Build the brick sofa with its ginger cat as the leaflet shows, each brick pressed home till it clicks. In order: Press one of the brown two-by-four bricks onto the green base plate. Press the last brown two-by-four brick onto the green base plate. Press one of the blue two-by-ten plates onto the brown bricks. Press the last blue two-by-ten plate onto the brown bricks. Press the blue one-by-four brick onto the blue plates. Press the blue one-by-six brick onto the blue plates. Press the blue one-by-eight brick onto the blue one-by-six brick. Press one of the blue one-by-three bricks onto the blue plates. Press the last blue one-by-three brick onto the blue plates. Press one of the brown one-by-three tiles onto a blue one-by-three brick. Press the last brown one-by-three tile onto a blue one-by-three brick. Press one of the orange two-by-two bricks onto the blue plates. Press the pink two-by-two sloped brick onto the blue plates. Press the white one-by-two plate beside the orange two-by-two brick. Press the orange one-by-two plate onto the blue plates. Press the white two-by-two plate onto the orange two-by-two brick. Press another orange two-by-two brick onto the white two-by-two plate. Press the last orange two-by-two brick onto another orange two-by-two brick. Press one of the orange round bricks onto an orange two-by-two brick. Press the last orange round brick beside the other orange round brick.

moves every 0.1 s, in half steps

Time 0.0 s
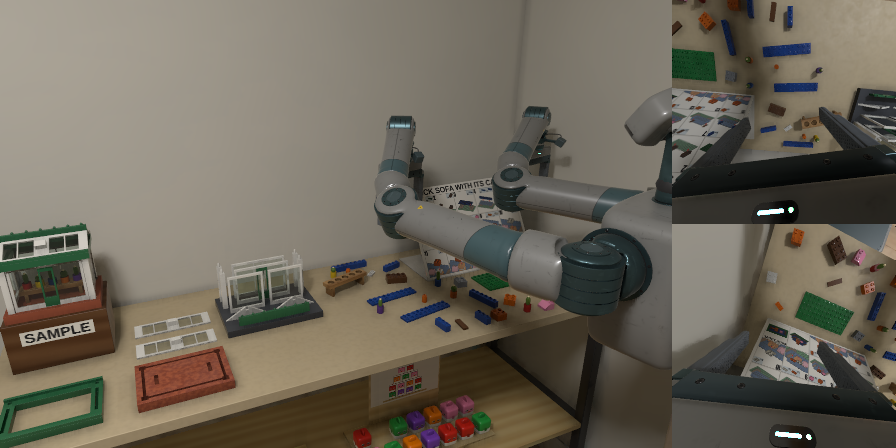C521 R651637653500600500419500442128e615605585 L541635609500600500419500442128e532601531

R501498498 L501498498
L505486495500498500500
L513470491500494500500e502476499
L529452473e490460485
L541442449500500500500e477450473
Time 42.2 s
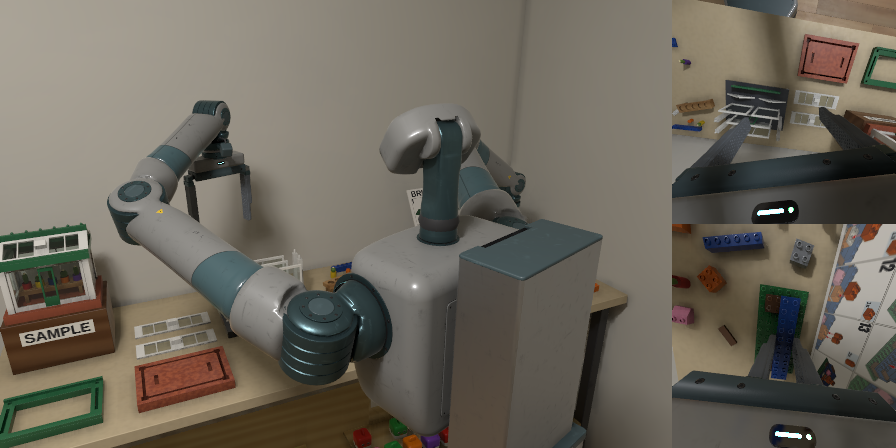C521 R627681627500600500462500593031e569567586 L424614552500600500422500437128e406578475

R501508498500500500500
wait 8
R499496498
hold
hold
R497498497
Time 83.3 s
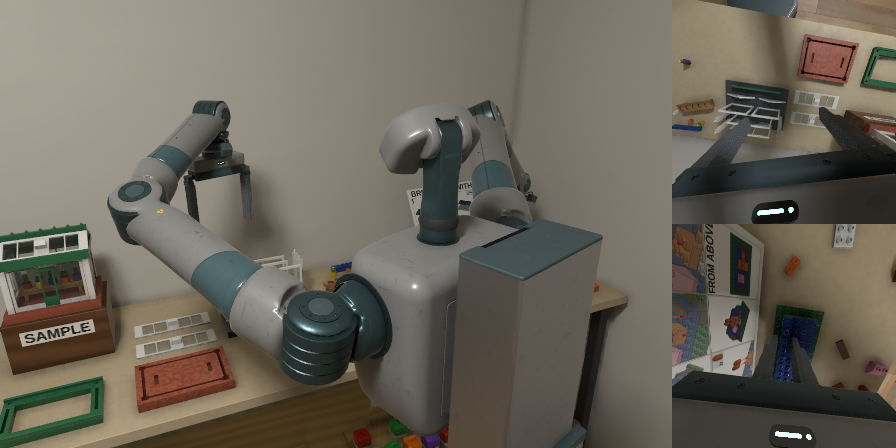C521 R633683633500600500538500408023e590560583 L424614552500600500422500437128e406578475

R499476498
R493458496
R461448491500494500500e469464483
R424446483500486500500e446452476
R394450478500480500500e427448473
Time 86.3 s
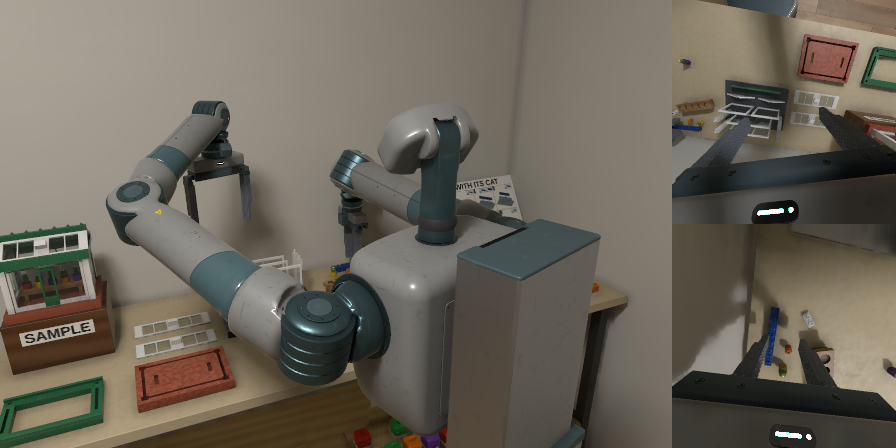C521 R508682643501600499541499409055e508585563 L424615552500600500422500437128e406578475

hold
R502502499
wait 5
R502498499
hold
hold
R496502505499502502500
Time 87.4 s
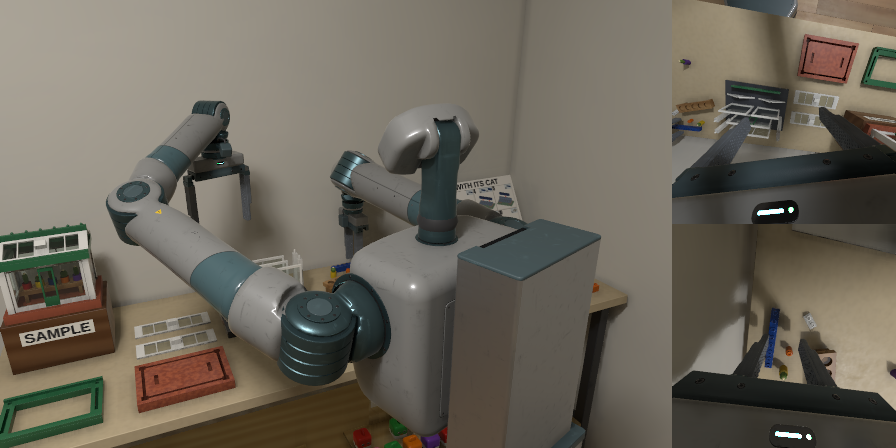C521 R508683644500600500541500409055e508586563 L424615552500600500422500437128e406578475

R493506510
R493516510
R496524505
R498526499502500501500
R501522498
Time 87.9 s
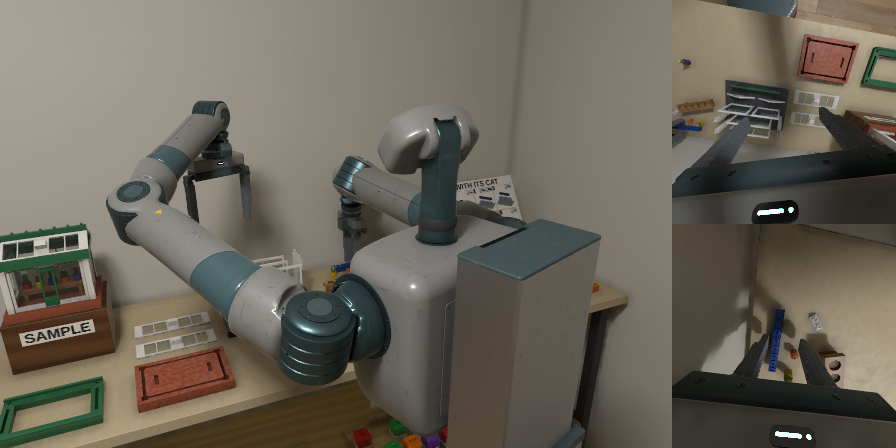C521 R507687646500600499540500408055e509590565 L424615552500600500422500437128e406578475

R501518496
R501512498
R501506498
hold
hold
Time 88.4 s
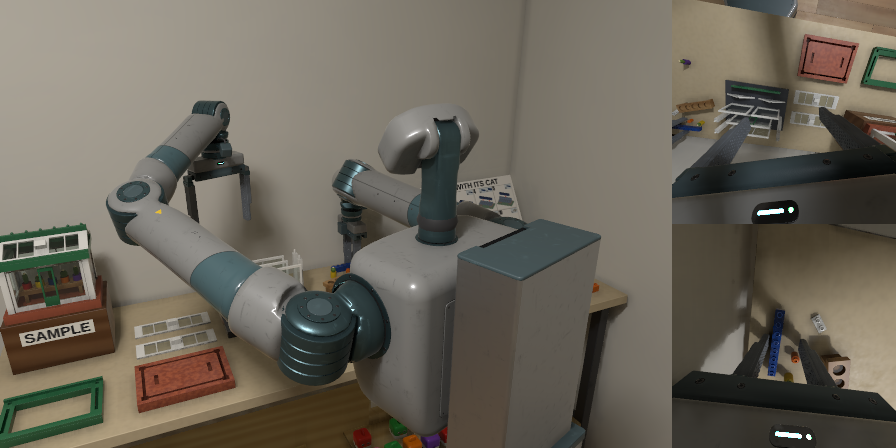C521 R506690646499600500540500408055e509592565 L424615552500600500422500437128e406578475

R501498498500500500460
R501498498500500500460
R502498499500500500460
R502498499500500500484
hold
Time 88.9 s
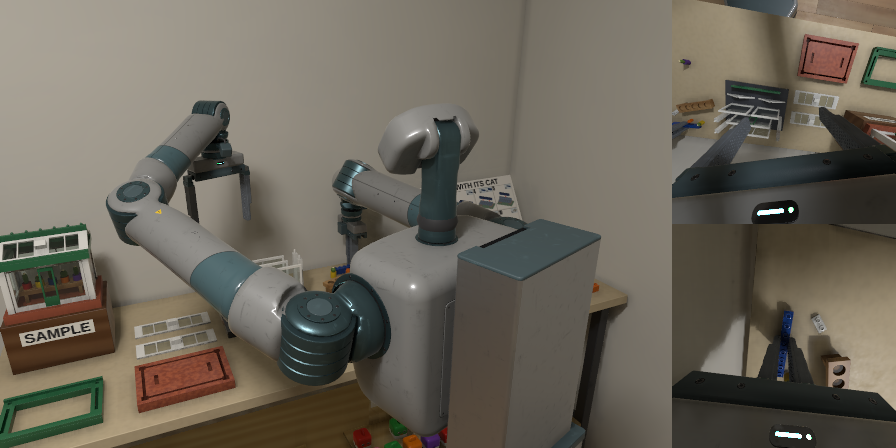C521 R506691646499600500540500408014e509592565 L424615552500600500422500437128e406578475

hold
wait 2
R501478496
R505454495
R520424487500504500500e499452487
R541410474500510500500e499432481
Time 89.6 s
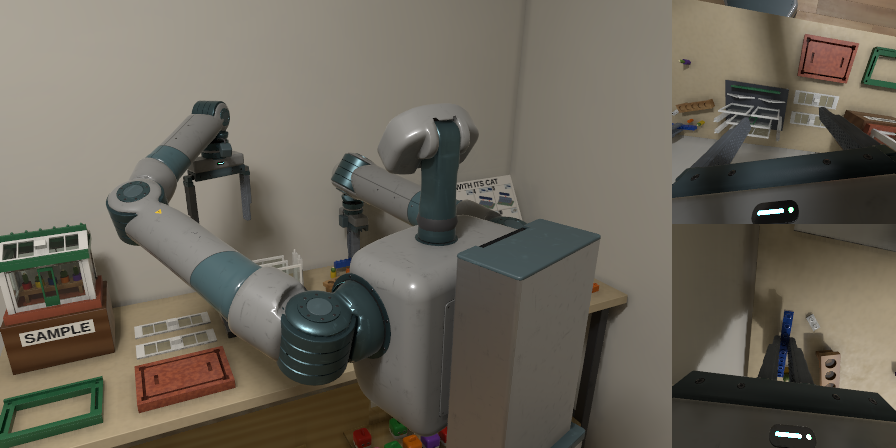C521 R509682645499600500539500408014e508588564 L424615552500600500422500437128e406578475

R565412460500516500500e497422472
R583426449498518499500e500426471
R597442442499520498500e501436473
R604452440499522498500e505442476
R607460439499524498500e509448482
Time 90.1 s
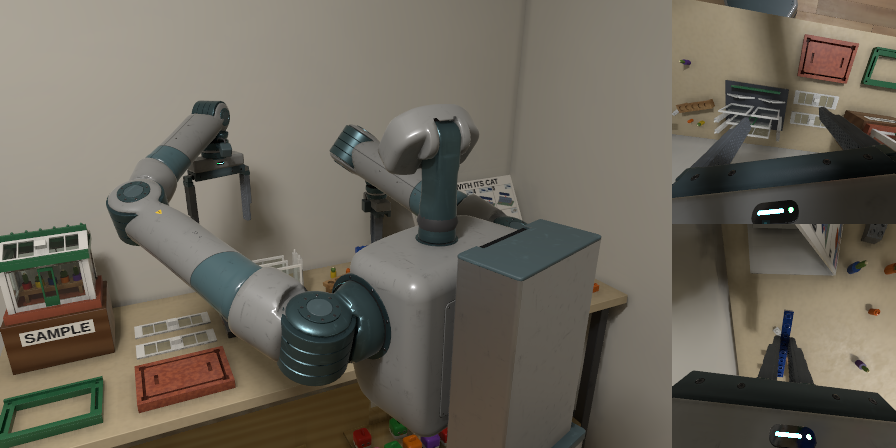C521 R528667633499600501525501403014e508569557 L424615552500600500422500437128e406578475

R609464437498524499500
R611470438498524499500
R615474439498522499500
R617478446499520498500
R620482451499518498500e541468518
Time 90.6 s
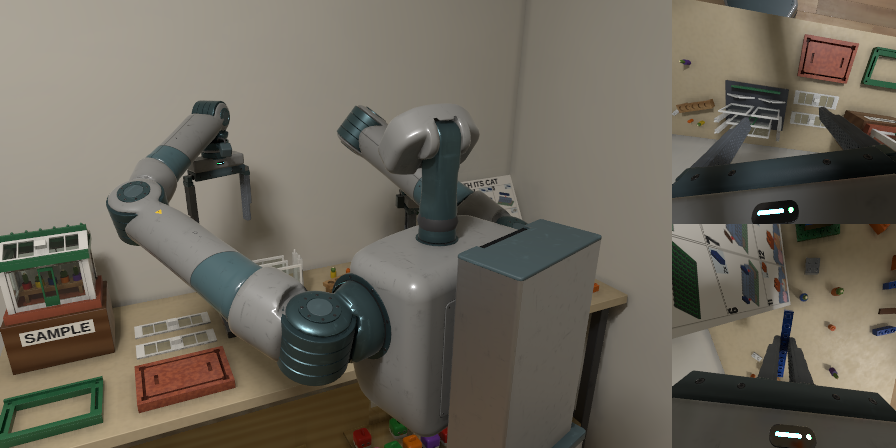C521 R551662622499600501509501400014e513558554 L424615552500600500422500437128e406578475

R622488460498512499500e551472527
R625492469498508499500e562476536
R628500480498502499500
R626508494501496498500
R624520510501488498500
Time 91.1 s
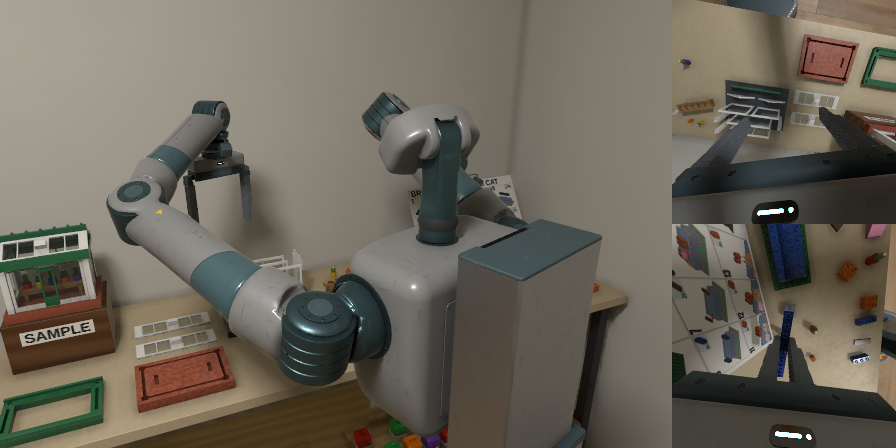C521 R582661616499600500505500400014e528552563 L424615552500600500422500437128e406578475

R620528524501480498500
R617532535501476498500
R617532542501474498500e605526561
R617524542502472501500e609526556
R618516540502472501500e607524547
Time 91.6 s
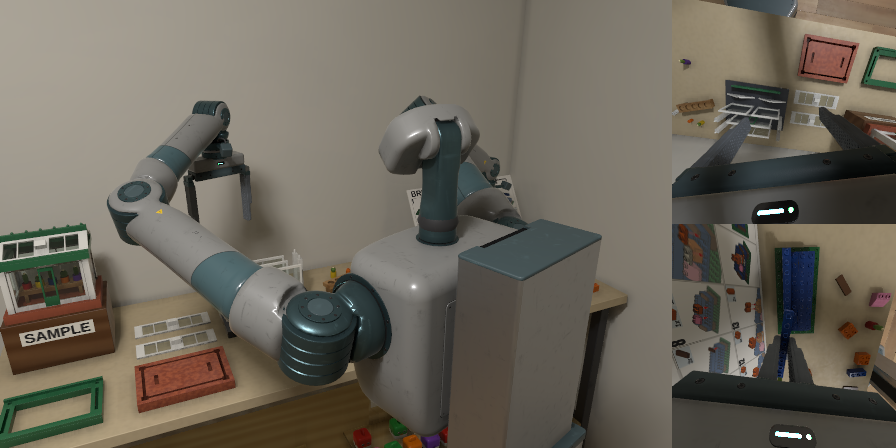C521 R608668625499600499524499403014e551556577 L424615552500600500422500437128e406578475

R614506532502474499500
R603502527502476499500
R574512517502482499500
R545524509
R520528504
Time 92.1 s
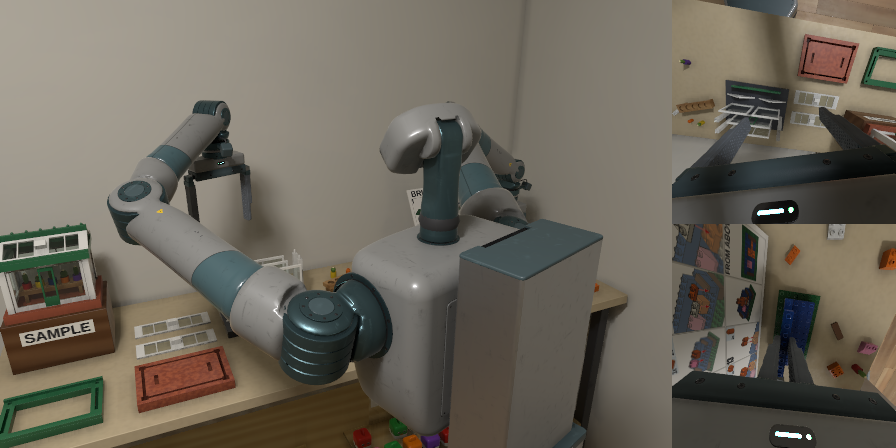C521 R626672630500600499538500407014e569561583 L424614552500600500422500437128e406578475

R506520500
R501510498500498500500
hold
hold
hold
hold
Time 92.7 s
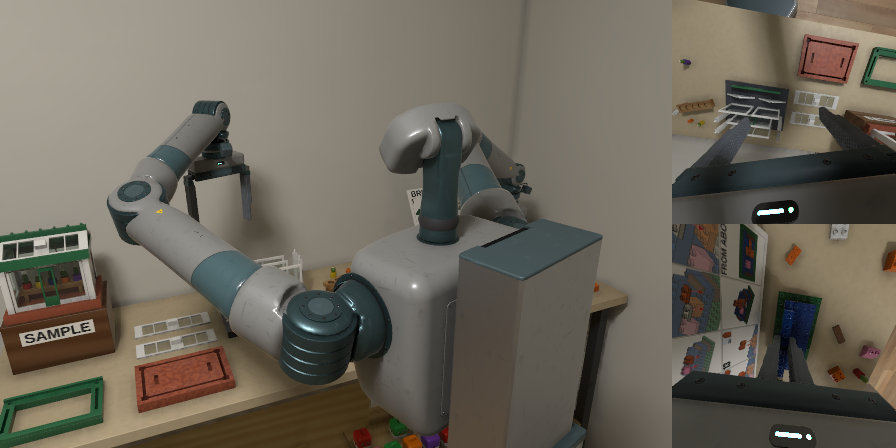C521 R627675630500600499539499408014e570563584 L424615552500600500422500437128e406578475

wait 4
R499496498
hold
hold
R499500498
R499502498500502500500
R499504498
R501506498
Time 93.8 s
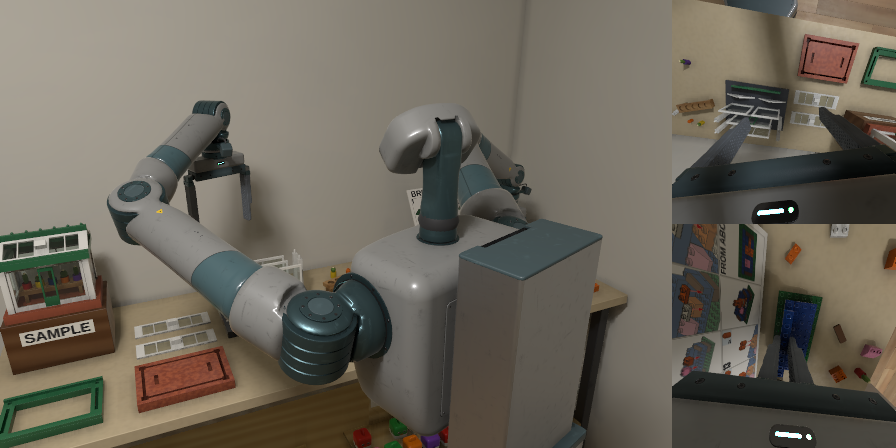C521 R626675630500600499538499407014e570564585 L424615552500600500422500437128e406578475

R501508498
R501508496
hold
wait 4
R499504498
R499510498
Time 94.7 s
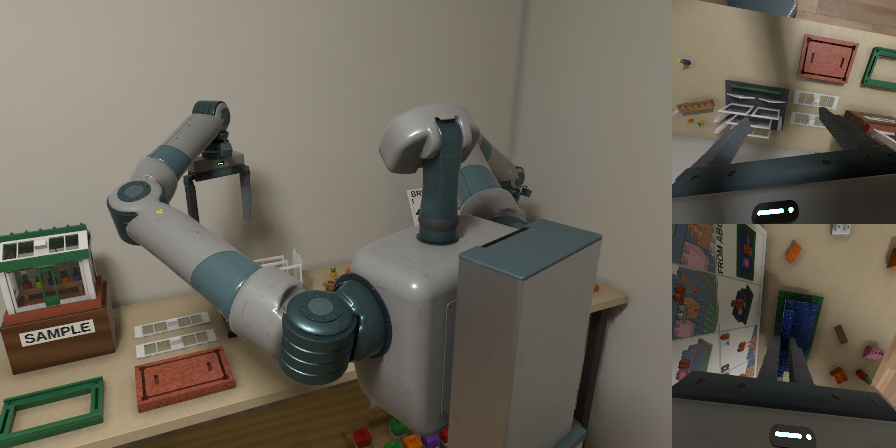C521 R627677630500600499538499407014e571565585 L424615552500600500422500437128e406578475

R499514498
R499520498
R499526498
R501530498
R499524498500500500500
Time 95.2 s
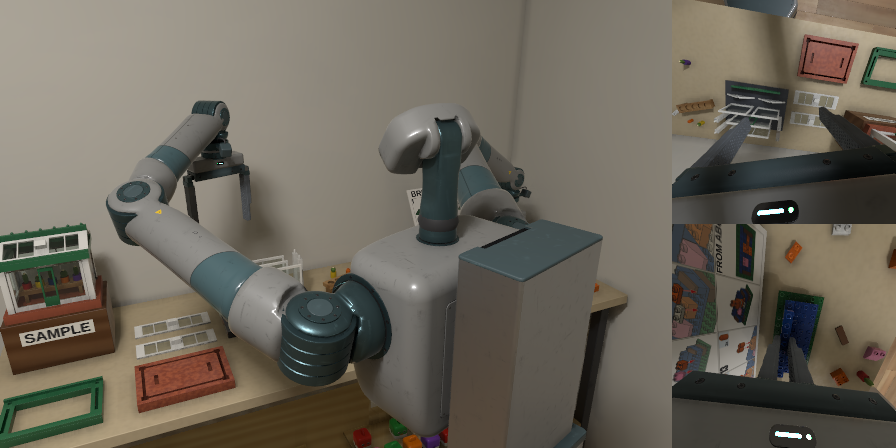C521 R627678630500600500538500407014e571566586 L424614552500600500422500437128e406578475

hold
R499512498
R499500498
R499498498
Re504498499
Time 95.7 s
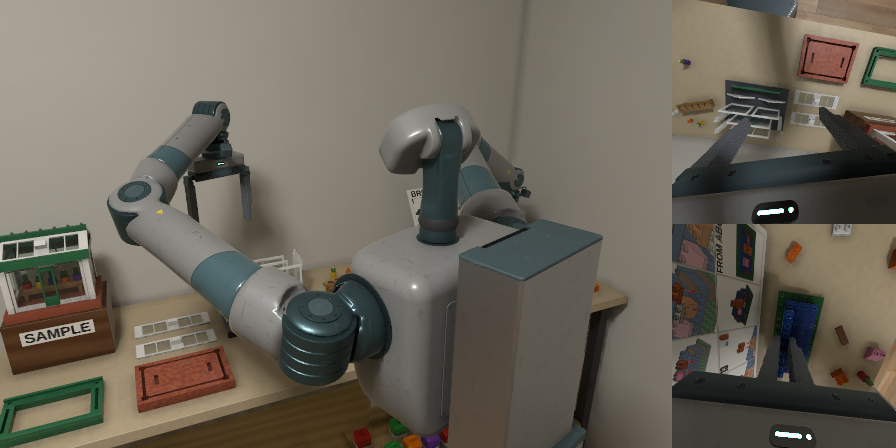C521 R627678630500600500538500407014e570565585 L424615552500600500422500437128e406578475

hold
hold
hold
hold
hold
R499498496499500502514
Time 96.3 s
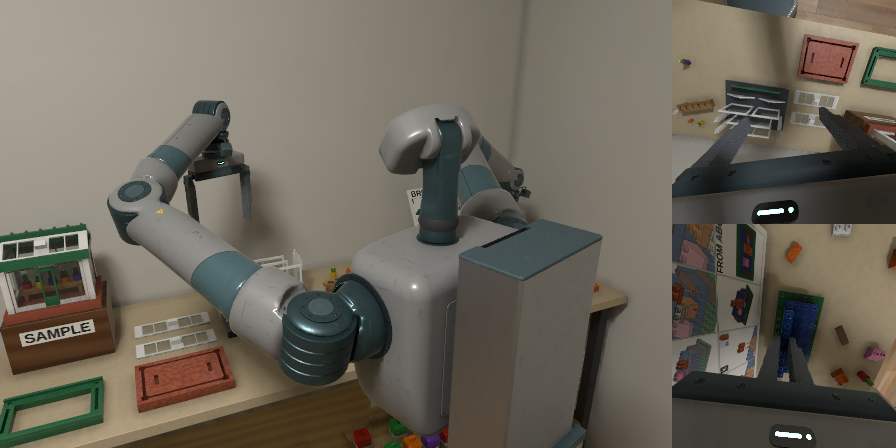C521 R626678630500600500538500407014e571564585 L424614552500600500422500437128e406578475

R499498496499500502509
hold
R501496498
Re506498500
Re527480493
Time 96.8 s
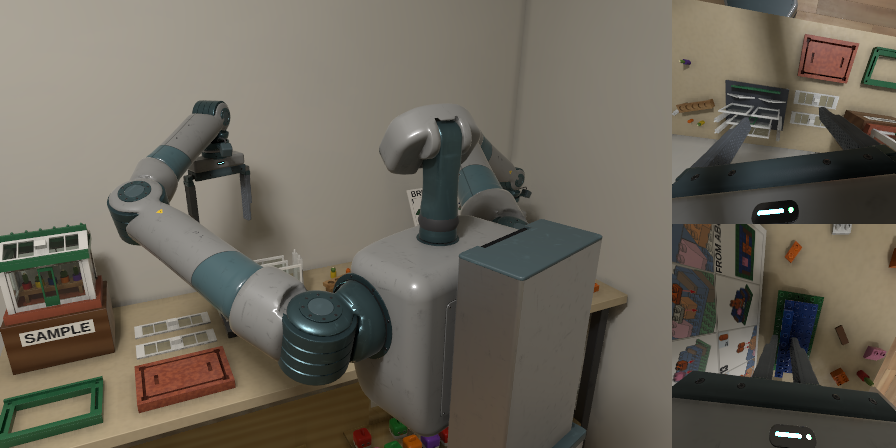C521 R626678630500600499538500407023e572564585 L424615552500600500422500437128e406578475

Re548466486
Re557460483
Re559464483
Re559470483
Re559476483
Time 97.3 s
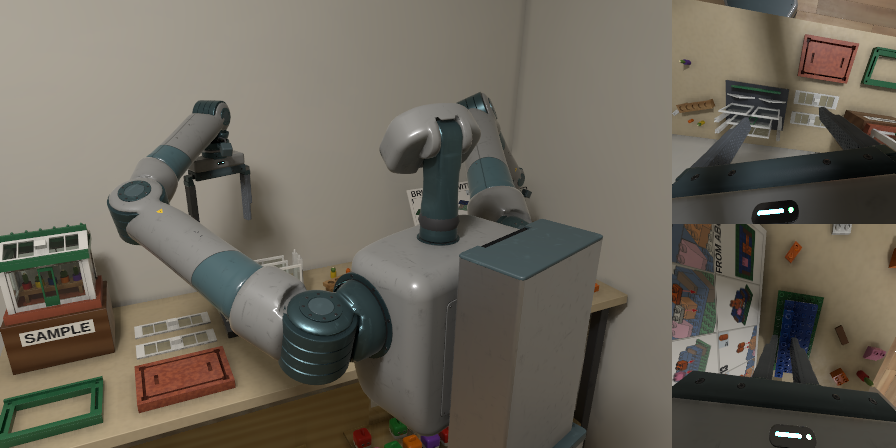C521 R627678630500600499538500407023e584555581 L424614552500600500422500437128e406578475

Re557480483
Re557482483
R499488498e544482483
R497468495500502500500e521478483
R484450489500508500500
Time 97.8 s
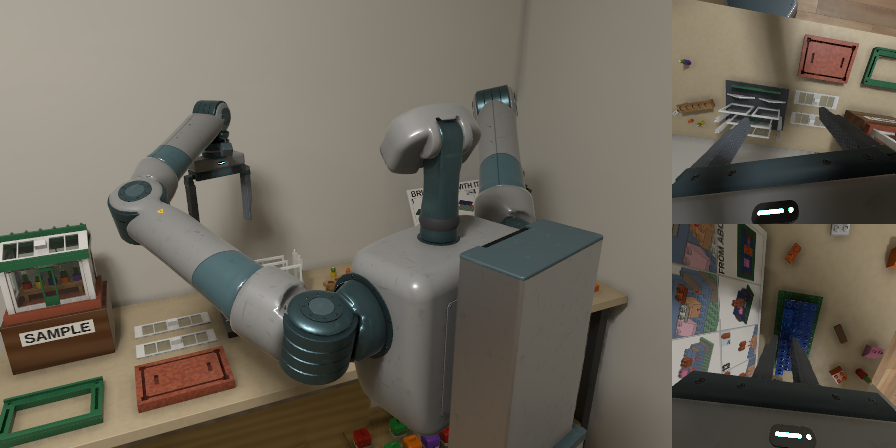C521 R626675630499600500537500407023e596550576 L424614552500600500422500437128e406578475

R457440475501522498500
R430442461500536500500
R414448451500544500500
R411452446500546500500e408454466
R411456439500546500500e407456461
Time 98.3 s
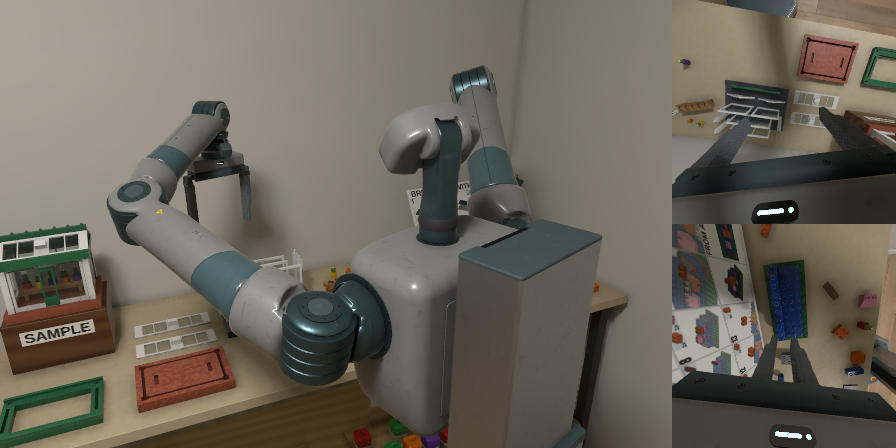C521 R610663621500600501509501400023e580538569 L424615552500600500422500437128e406578475

R411458433498544501500e405458454
R409462424498544501500e400460449
R406462419498546501500e400464442
R407464417500546500500e398466436
R409462416500546500500e397472431
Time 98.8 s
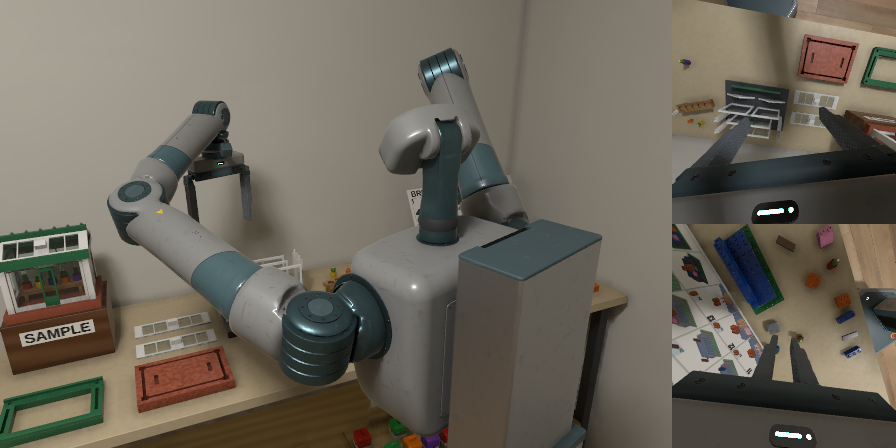C521 R589655604500600501473501404023e559527556 L424615552500600500422500437128e406578475

R413464419499544502500e397478429
R416462422498544501500e399484425
R419462425498544501500e400490422
R421462428498546501500e401496418
R423464428499544502500e404502414
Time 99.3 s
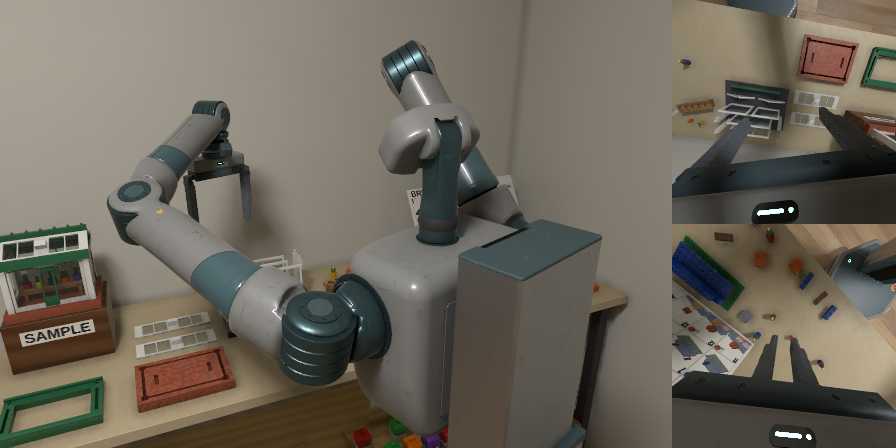C521 R571647588500600500441500419023e536523537 L424615552500600500422500437128e406578475

R431470437499540502500e414508422
R444478449498532501500e433510437
R462486464498522501500
R482494482
hold
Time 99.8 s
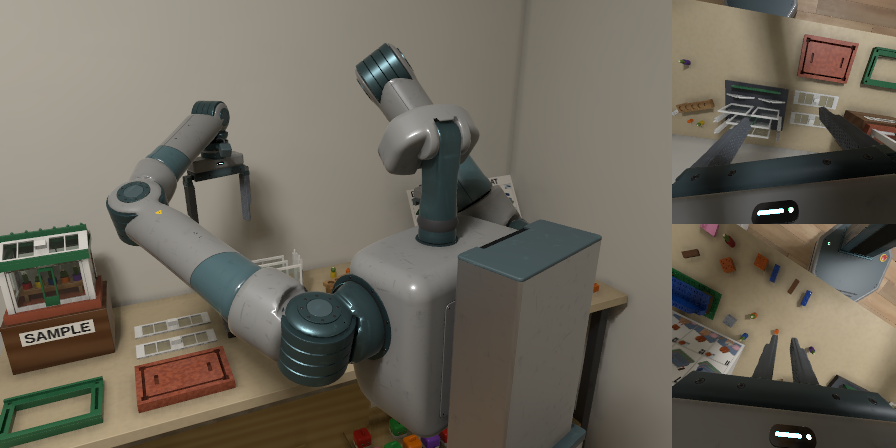C521 R561643579500600500426500432023e523524523 L424615552500600500422500437128e406578475

hold
R502498499500500500500
R501498498
hold
Re507496506
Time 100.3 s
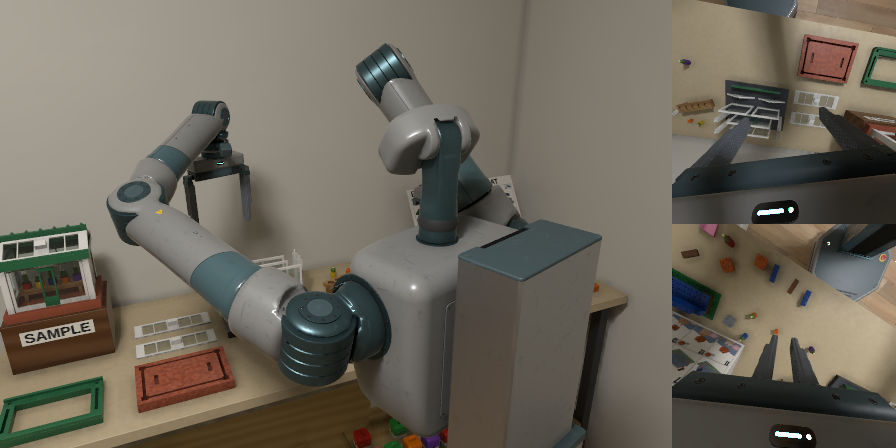C521 R561643579500600500426500432023e522524523 L424615552500600500422500437128e406578475

Re527482506
Re546472505
Re555470503
hold
hold
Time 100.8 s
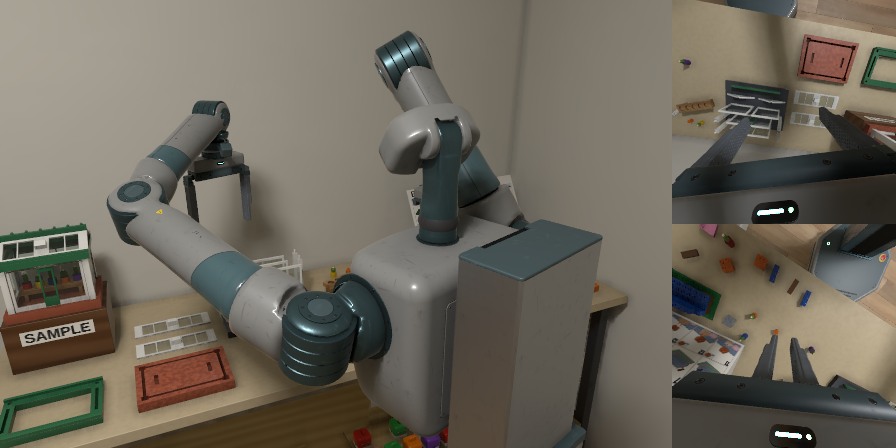C521 R561643579500600500426500432023e532518523 L424614552500600500422500437128e406578475

hold
hold
B495498505
B484493516
B471487530
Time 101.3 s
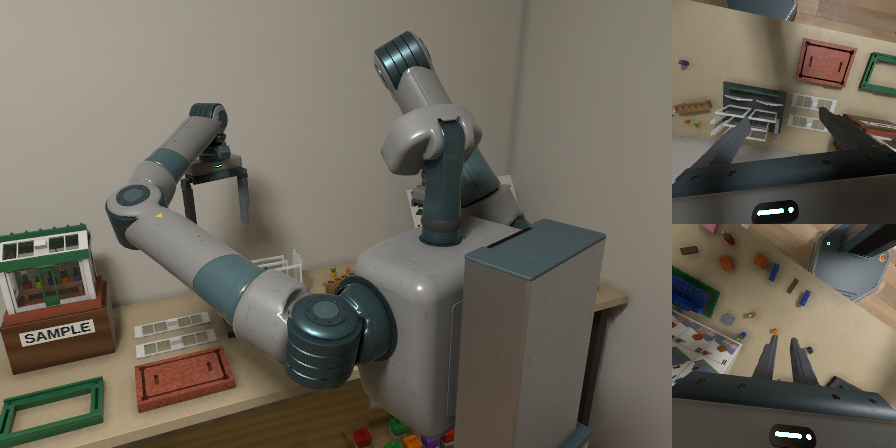C521 R559644578500600500428500431023e533518521 L423615549500600499424500435128e408578471

B459482542
B451478550
B447475554
B448475553
B454478548
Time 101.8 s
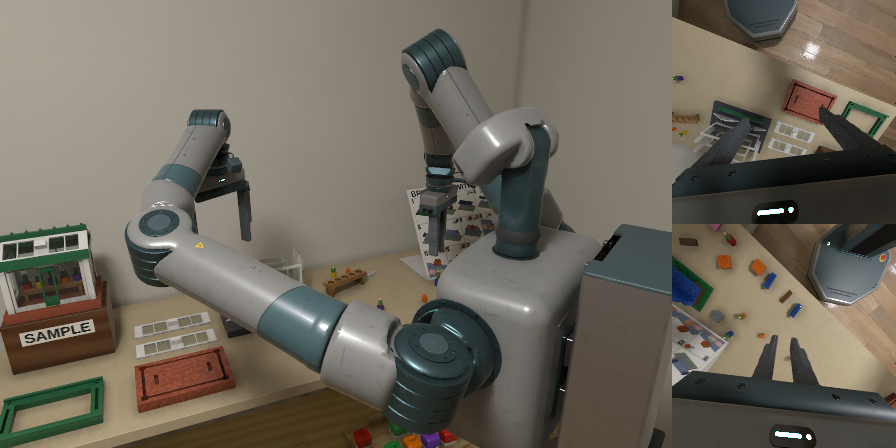C521 R561643565500600500443500418023e543518506 L433614509500600500438500421128e429578434

B463483540
B474489528
B487495513
hold
hold
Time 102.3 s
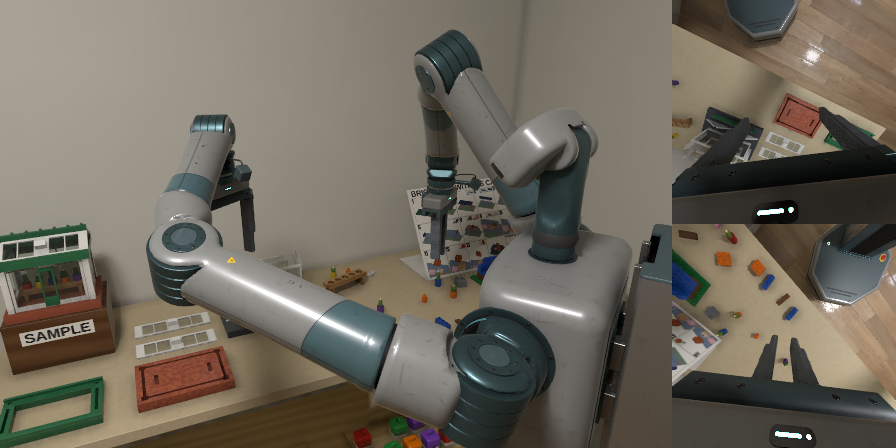C521 R560643562500600500449500414023e548518500 L437615497500600500444500417128e442578418

hold
hold
hold
hold
hold
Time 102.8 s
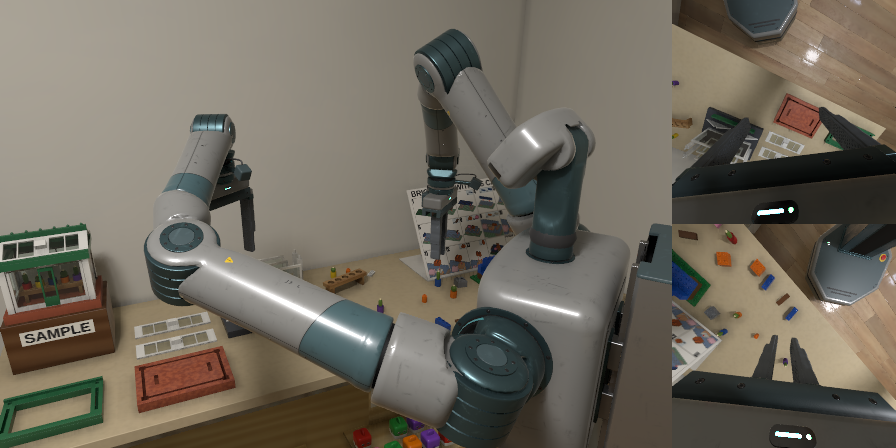C521 R561643562500600500449500414023e549518500 L437614497500600500444500417128e442578418

hold
R504512493500506500512 L501498498
R511530484500514500500
R515560475500522500500
R516584471500530500500
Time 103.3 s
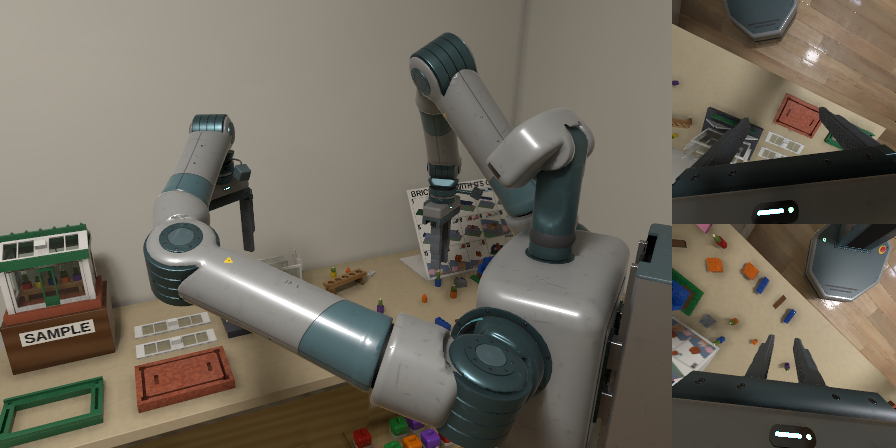C521 R562650559500600500441500419035e547519503 L437614497500600500444500417128e442578418

R515598469500536500500e467542564
R512600472500538500500e453558562
R510590478500540500500e436572550
R507580481500540500500e426582535
R506568485500538500500e426584527
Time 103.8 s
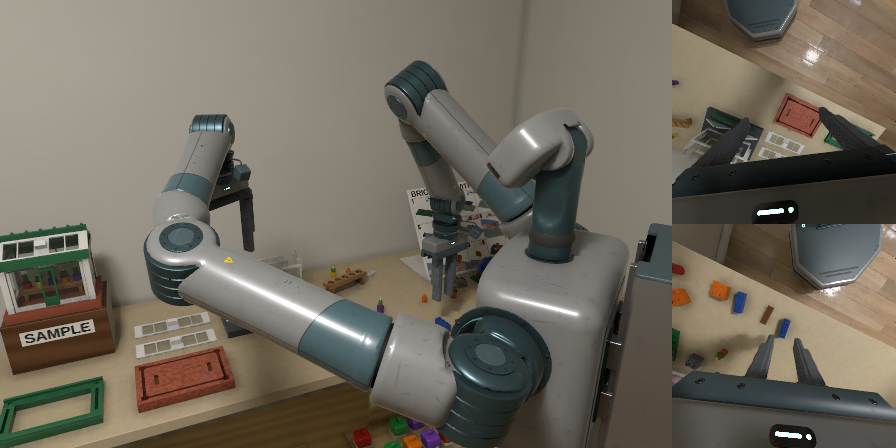C521 R564671554500600499419500441035e537532515 L437614497500600500444500417128e442578418

R508562488502532501500e435580523
R509554492502524501500e455566527
R507546496502516501500
R505534497
R502522499
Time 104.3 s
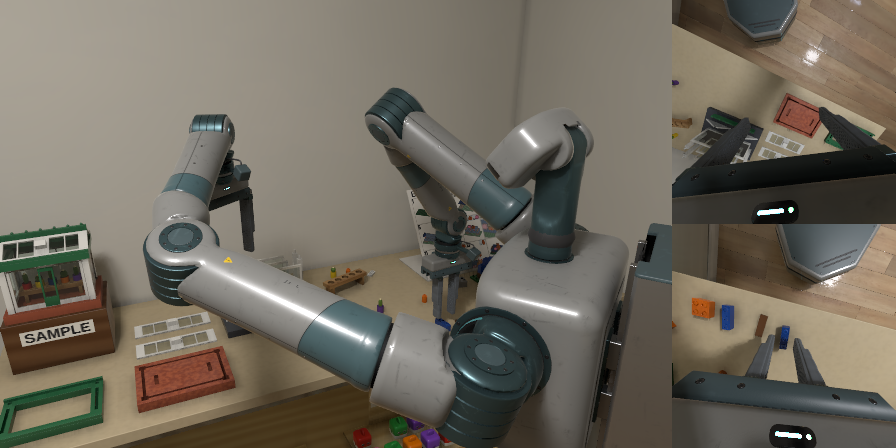C521 R565683553500600500411500454035e528545521 L437614497500600500444500417128e442578418

hold
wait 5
R502500499
hold
R502502499
hold
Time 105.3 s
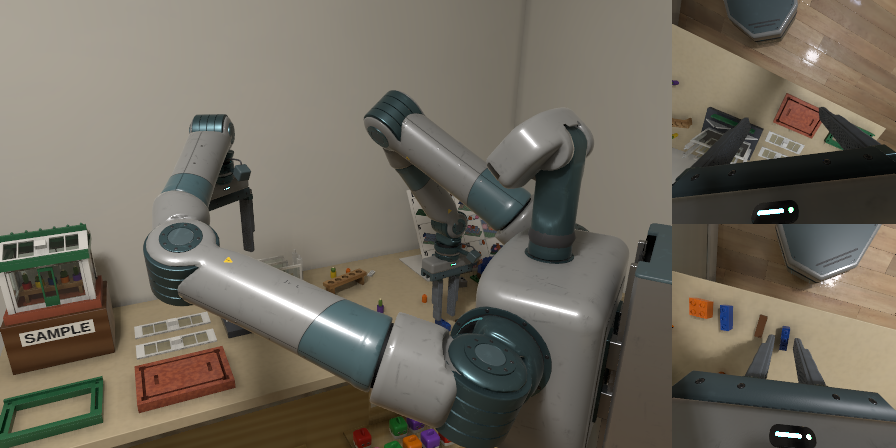C521 R565684553500600500411500454035e527547522 L437614497500600500444500417128e442578418

hold
hold
R502512501e481526501
R500524500e465550498
R500530500e464556502
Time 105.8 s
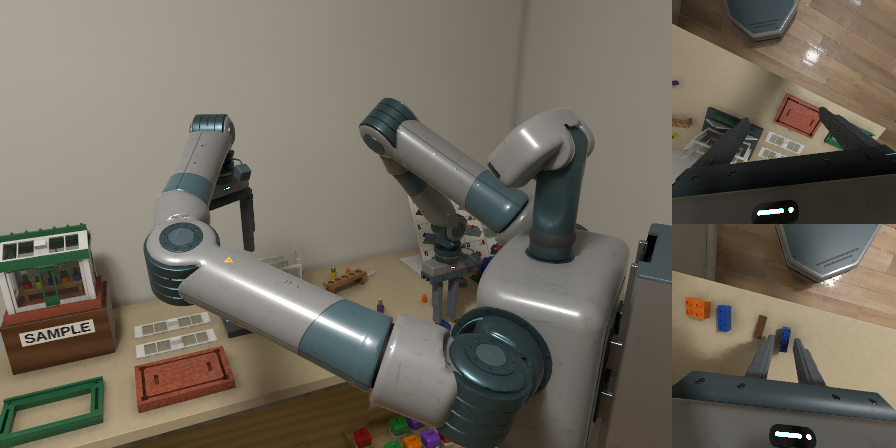C521 R565687553500600500411500454035e525551522 L437614497500600500444500417128e442578418

R500528500
R501520498500498500500
R503514497
hold
R502502499
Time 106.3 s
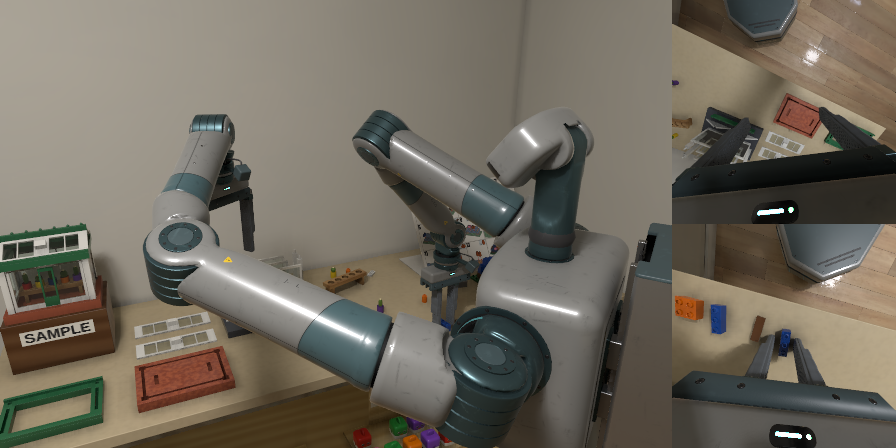C521 R565690553500600500412500453035e521557523 L437614497500600500444500417128e442578418

hold
R502500499500500500465
R502498499
hold
hold
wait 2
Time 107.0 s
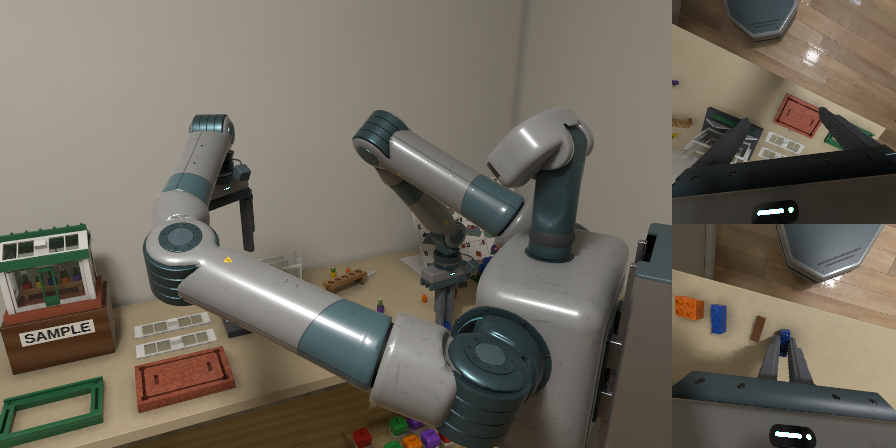C521 R565690553500600500412500453014e521557523 L437614497500600500444500417128e442578418

R501478498
R504456501500502500500
R520430518500504500500
R539420538500508500500
R561426563500510500500
